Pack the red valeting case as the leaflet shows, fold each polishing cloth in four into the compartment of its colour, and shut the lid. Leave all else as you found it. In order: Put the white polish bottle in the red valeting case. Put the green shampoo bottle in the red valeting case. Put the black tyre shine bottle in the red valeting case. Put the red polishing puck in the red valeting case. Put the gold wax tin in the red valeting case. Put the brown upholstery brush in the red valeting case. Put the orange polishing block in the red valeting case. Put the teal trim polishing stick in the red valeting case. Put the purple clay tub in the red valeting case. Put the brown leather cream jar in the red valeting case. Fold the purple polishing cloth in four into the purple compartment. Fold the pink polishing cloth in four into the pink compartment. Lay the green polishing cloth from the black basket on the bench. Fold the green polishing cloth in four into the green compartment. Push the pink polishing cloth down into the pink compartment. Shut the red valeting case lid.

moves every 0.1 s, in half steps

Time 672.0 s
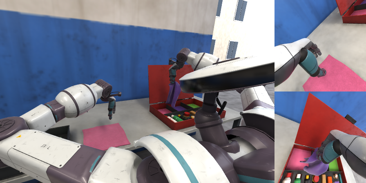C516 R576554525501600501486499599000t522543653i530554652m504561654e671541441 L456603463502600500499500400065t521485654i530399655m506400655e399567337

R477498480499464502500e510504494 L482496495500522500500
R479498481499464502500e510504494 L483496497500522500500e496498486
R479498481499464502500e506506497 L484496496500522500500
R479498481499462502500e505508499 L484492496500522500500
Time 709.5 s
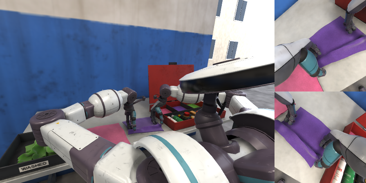C516 R543624476516591461454542578067t521515654i530602654m506602654e660567451 L495624454518591462527458413066t521485653i530398654m506399654e414571366

R500494500 L500494500
R500488500m500501501 L500490500
R500482500503500502500i500499500m500500501 L499484502503500502500i500501500
R499474502509500505500m500498500 L501476503509498505500i500502500m500501500
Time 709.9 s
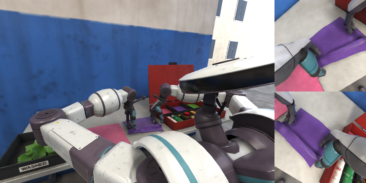C516 R543622476515591461454541579068t521515654i530602655m506604655e660566451 L495622455518591463527459413067t521485653i530397654m506398654e414571366

R498468503515500506500m500497500 L500468504515498506500
R497464505521502507500i500499500 L497464505520498509500i500502500
R495468509523502508500 L495468509522498510500
R493478512524502511500 L495478513522498510500
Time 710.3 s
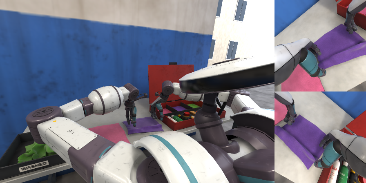C516 R542615478510596474453528584066t521515654i530601655m506601655e663564449 L494615456513596476531473409066t521485653i530399654m506399654e413567364

R490488517523502513500e517496491 L492488518522498510500
R488494521521502512500 L490494522523498508500
R484494523522502510500 L486496524523498508500e494496490
R483498525520502509500 L485498526521498507500
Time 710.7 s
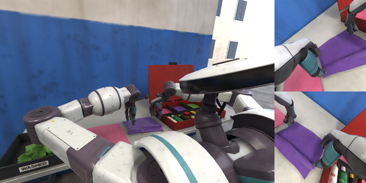C516 R539613483502599490453510587065t521515654i530601655m506601655e666564448 L492614462506599492534490406066t521485653i530399654m506399654e412567363

R484498523516500509500 L486498524518500508500
R489502519512500507500 L489502519513500505500
R493500512509502505500 L493502512508500502500
R497500505
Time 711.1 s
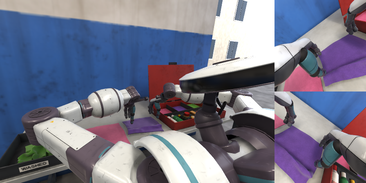C516 R536613487497600499453499588065t521515654i530601655m506601655e666565448 L489613466503600502534501406066t521485653i530399654m506399654e411567362

L499500502
hold
R500502500
hold
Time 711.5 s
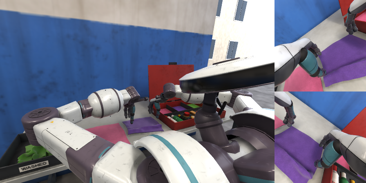C516 R536613487497600499453499588065t521515654i530601655m506601655e666565448 L489613467503600502534501406066t521485653i530399654m506399654e411567362

hold
hold
R502500489502500501500 L496500491503498502500
R504502477503500502500 L495502481509498505500
R508502463508500502500 L492504470512500507500
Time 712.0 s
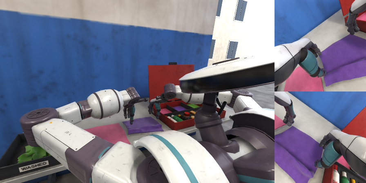C516 R537613485496600501453497588065t521515654i530601655m506601655e667566448 L488614465501600505535504406066t521485653i530399654m506399654e410568360

R511504453511500502500 L490508465516500509500
R513510445512500503500e520504489 L487516463518500513500e481508464
R511518444514500503500e520506489 L489524466520500514500
R510528450517500503500 L495528476519500511500
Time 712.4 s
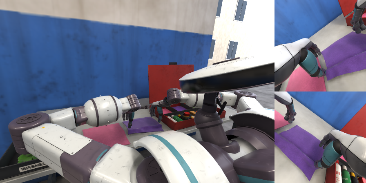C516 R539615475494599510454488588065t521515654i530601655m506601655e671567445 L486616458493598518534520408066t521485653i530399654m506399654e406570353

R507536460519500504500 L498532487516500509500
R503538479 L500532496
R501536494503500502500 L501530498e502510501
R500530500 L500524500
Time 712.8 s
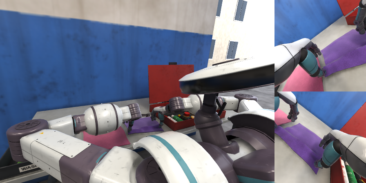C516 R540622470491598519454479586065t521515654i530601655m506601655e673572444 L485623457489596525533527410066t521485653i530399654m506399654e405575351

R500522500 L500516500
L500508500
L500504500
hold
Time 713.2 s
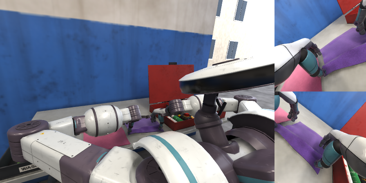C516 R540625470491598519454479586065t521515654i530601655m506601655e673573444 L485625457489596525533527409065t521484653i530399654m506399654e405576351

hold
R500502500
R500504500
R500506500 L500504500
R499506502 L500506500
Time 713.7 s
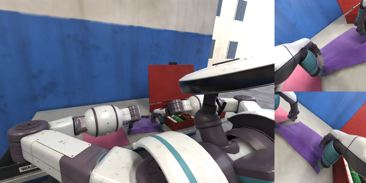C516 R540626470491598519454479586065t521515654i530601655m506601655e673574444 L485625457489596525533527409065t521484653i530399654m506399654e405576351

R499506502
Rt500500499 L500502500
hold
Rt500500499 Lt501502500
hold
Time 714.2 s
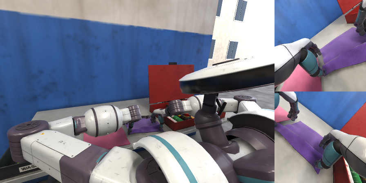C516 R540626470492598518454480586065t521515653i530601655m506601655e673574444 L485625456489596524533527409064t521484653i530399654m506399654e405576351

hold
R500502500 L501502498t501503501
R504502498 L503502495
R505502496t500501501 L506504490
R507502495 L512504484
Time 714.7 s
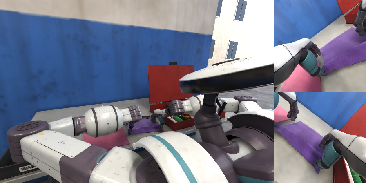C516 R540626469491598518454480586064t521517653i530601655m506601655e673574444 L486625455489596525533527409064t522484654i530399654m506399654e405576351

R508502493t500499501 L514506480
R509504492 L515508478t500504500
R510504490 L516508477
R510504490t500497500 L518508476
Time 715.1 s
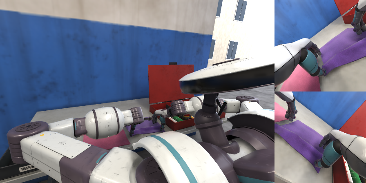C516 R542626467491598518454480586063t521517653i530601655m506601655e675574443 L489625450489596525533527409063t522483654i530399654m506399654e405577351

R510504490 L518510476t500506500
R510506490t500496500 L517510475
R510506490 L516510477
R510504490t500496500 L517510475t500508499
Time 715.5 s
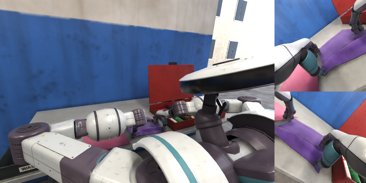C516 R544626465491598518454480586063t521517653i530601655m506601655e677574441 L493625446489596525533527409063t521482653i530399654m506399654e406578351

R511506493t500495500 L516510477
R511506493 L516512477
R508506493 L514510480t501508500
R507506492 L512510484t501508501
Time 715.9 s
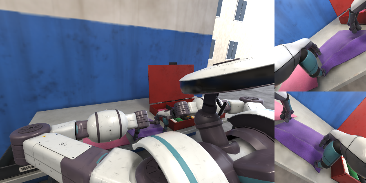C516 R546626463492598518454480587065t521516653i530601655m506601655e679574440 L496625441489596525533527409064t521483652i530399654m506399654e406579352

R506504494 L510510487t501509501
L509510489
R503506499t500496500 L504510493
R501504498 L502508497
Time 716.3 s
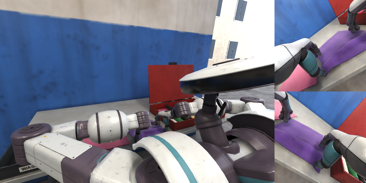C516 R547626462492598518454480587065t521515653i530601655m506601655e680575439 L497625439489596524533527409065t521485653i530399654m506399654e406580352

Lt502508501
Rt501497500
hold
hold
R499498502500498500500 L502500501500498500500t501506500
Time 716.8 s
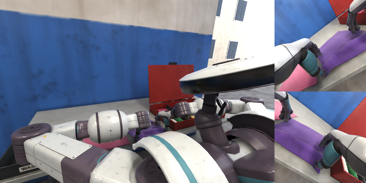C516 R547626462492598518454480586066t521514653i530601655m506601655e680575439 L497625439489596524533526409067t521486654i530399654m506399654e406580353

R498490503t501498500 L501490503498496499500
R499482506498496499500t501499500 L498480508497494498500
R497474505497494498500t500501500 L498472511493490496500t500501500
R495474509495492497500t499502500 L499480513488488493500t500496500e512480523
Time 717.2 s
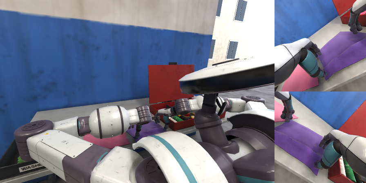C516 R547623463492598517451482585068t522513653i530601655m506601655e680573439 L497621440490597520538522410072t522491654i530399654m506399654e408578355

R495478513493490496500t499503500 L498492515486486492500t499494500
R496488511 L498500511
L500502504497496498500
R500500500500498500500
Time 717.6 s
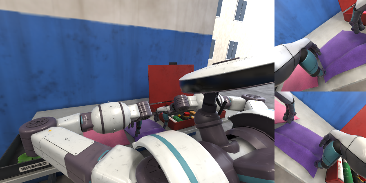C516 R546620465493599513447485583065t521515653i530601655m506601655e680571439 L497621442493599513544515412066t521486654i530399654m506399654e409576358

hold
hold
R495496509496496500500 L498502511495494497500i500502500m500502500
R489490519492490498500 L498504520488488493500t500496500i500505500m500505500
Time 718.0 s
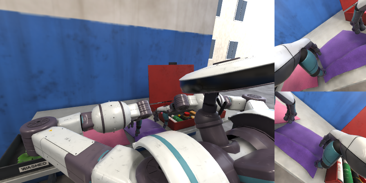C516 R546620465493599512445486583065t521515653i530601655m506601655e680570439 L497621442494599512546513412066t521486654i530400654m506399654e410576359

R487488527491486495500 L499506525484484491500t500492500i500509500m500508500
R486492529491484495500 L500508523484486491500t500489500i500511500m500510500
R486494529490486497500 L499510518486488492500t500489500i500511500m500511500
R486494529492488498500e488488509 L498514511491490492500t500490500i500511500m500511500
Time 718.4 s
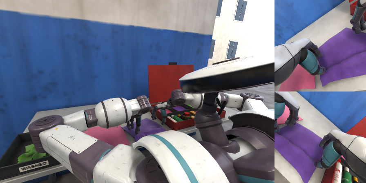C516 R543618471496600504436495577065t521515653i530601655m506601655e678569441 L497623447500600499556499417041t521474654i530413654m506412654e413578364

R488496525495490497500 L497522505495494497500t500490500i500504500m500505500e503506506
R488498521497492498500 L498526503t500496500i500505500m500505500e502506501
R493498517497496498500 L498522503t500496499i500502500e501506498
R496500511497498501500 L499516502m500502500
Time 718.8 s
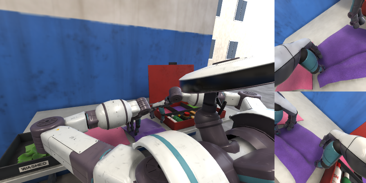C516 R541617475498600501432498573065t521515653i530601655m506601655e675567443 L497627447501600498557498418028t522467653i530418654m506418654e414579365

R497502505 L500510500t500493498i500504499m500502499
R498500503500498500500 Lt500499500i500501500m500501500
Lt500499500i500501500
Lt500497500i500502500m500502500
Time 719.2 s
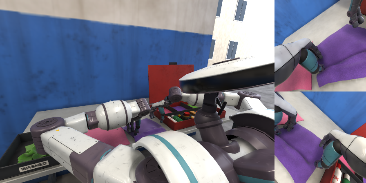C516 R540618476498600500431498573065t521515653i530601655m506601655e675567443 L497628447501600498557498418024t521464653i530420654m506419654e414580365

Lt501494499i500505499m500503499
L500504500t500496499i500503499
L500508500t500499500m500501500
L500512500t499505501i500495501m500497501
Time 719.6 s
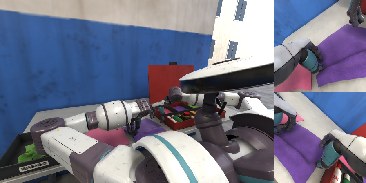C516 R540617476498600500431498573065t521515653i530601655m506601655e675567443 L497629447501600498557498418017t522460652i530424653m506422653e414580365

L501514498t499506501i500494501
L500500500t499507502i500493502m500496502
Li500493502m500496502
Lt500504501
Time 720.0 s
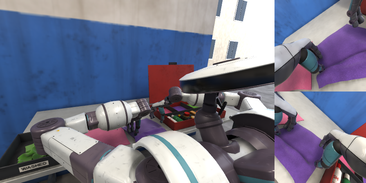C516 R540618476498600500431498573065t521515653i530601655m506601655e675567443 L497628447501600498557498418027t521466654i530419655m506419655e414580365

hold
hold
L500504500498500499500t500504500i501495501m500495500
L501504498497500498500t500508500i501490500m500491500
L503506495495500497500t500512500i501486500m500486500
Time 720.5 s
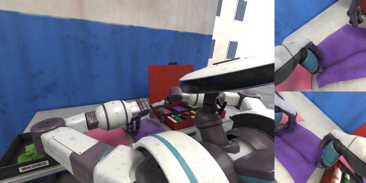C516 R540617476498600500431498573065t521515653i530601655m506601655e675567443 L497628447502600497557497418037t521471654i530414655m506414654e414580365

L506506494t501515500i500482500m500484500
L507506492t501516499i500480500m500482500
L508508491t501512499i500480499m500482499
L508506491t500509499i500480498m500482498
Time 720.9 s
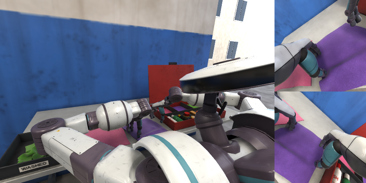C516 R540617476498600500431498573065t521515653i530601655m506601655e675567443 L499628445502600497557496418074t522488653i530394654m506394653e414581365

L507506492t500506500i500482497m499483498
L507506492t500507501i500483498m499484499
L508506491t500509500i500485498m499485499
L509504489t500510500i501487499m500486500
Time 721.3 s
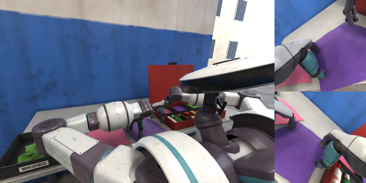C516 R540617476498600500431498573065t521515653i530601655m506601655e675567443 L500629443502600497557496418099t522495653i530375652m506377652e414581366

L508504491t500509500i501490499m500489500
L508506491i501496500m500494501
L508506491t500503500i500501501m500499502
L507506492i500505502m500504502
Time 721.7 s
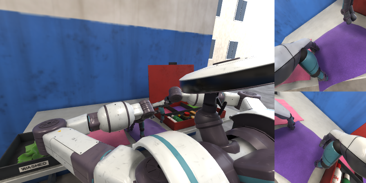C516 R540617476498600500431498573065t521515653i530601655m506601655e675567443 L502629441501600497557497418118t522504653i530367651m505364652e415582366

L507506492t500497501i500510504m500506503
L507506492t500492501i500513504m500510503
L506508494t500487502i500515504m500511503
Lt500486501i500514503m500511502
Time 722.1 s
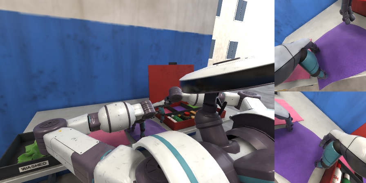C516 R540617476498600500431498573065t521515653i530601655m506601655e675567443 L503628440501600498557498418100t522495655i530378655m506371654e415582366

hold
L501510498t500496500i500507501
Lt500500499i500506500m500504500
Lt500503499i500504499
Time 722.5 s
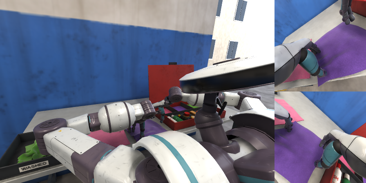C516 R540617476498600500431498573065t521515653i530601655m506601655e675567443 L503628440501600498557498418089t522489654i530383656m506377654e415582366

Lt500505499i500502499m500502500
Lt500504499i500503499m500503500
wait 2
Lm500504501
hold
L499508502t500504501i500499501m500501501
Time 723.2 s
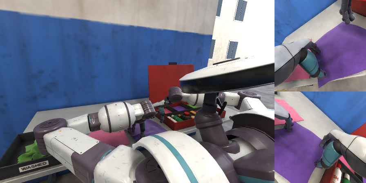C516 R540617476498600500431498573065t521515653i530601655m506601655e675567443 L503628440501600497557497418092t521494653i530385654m506378654e415582366

L498508503t500513500i500491501m500496501
L496510507t500516499i500489500m500491500
L493510508t500515498i500487498m500490500
L492510509i500491497m500492500
